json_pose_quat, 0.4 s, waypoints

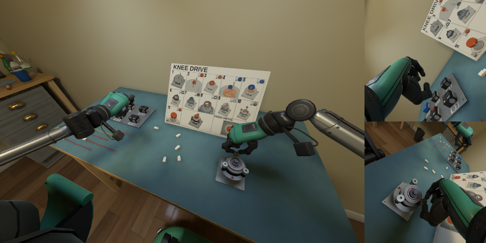R 423 -36 69, -1 -1 -100, -14 99 -1, 3, tips 15 32 107, 19 58 106, 7 43 69, -9 41 61, -21 40 55. L 458 434 141, 62 34 -70, -78 24 -58, 9, tips 18 -30 107, 18 -64 108, 6 -44 74, -10 -40 66, -22 -39 59. Base. Head 22 36. Camera 136 32 453, 67 30 -68, 37 -93 -5
{"right": {"position": [0.423, -0.036, 0.069], "rotation": [0.003, 0.070, -0.998, 0.006], "gripper": 0.003, "thumb": [0.015, 0.032, 0.107], "index": [0.019, 0.058, 0.106], "middle": [0.007, 0.043, 0.069], "ring": [-0.009, 0.041, 0.061], "little": [-0.021, 0.040, 0.055]}, "left": {"position": [0.458, 0.434, 0.141], "rotation": [0.375, -0.609, 0.694, -0.086], "gripper": 0.009, "thumb": [0.018, -0.030, 0.107], "index": [0.018, -0.064, 0.108], "middle": [0.006, -0.044, 0.074], "ring": [-0.010, -0.040, 0.066], "little": [-0.022, -0.039, 0.059]}, "base": [0.000, 0.000, 0.000], "head": [0.384, 0.627]}

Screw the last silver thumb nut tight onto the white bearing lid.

{"right": {"position": [0.420, -0.038, 0.068], "rotation": [0.003, -0.355, -0.935, 0.004], "gripper": 0.000, "thumb": [0.019, 0.045, 0.100], "index": [0.021, 0.049, 0.102], "middle": [0.007, 0.043, 0.065], "ring": [-0.010, 0.042, 0.057], "little": [-0.021, 0.041, 0.052]}, "left": {"position": [0.457, 0.435, 0.141], "ring": [-0.010, -0.041, 0.065], "little": [-0.021, -0.039, 0.059]}}
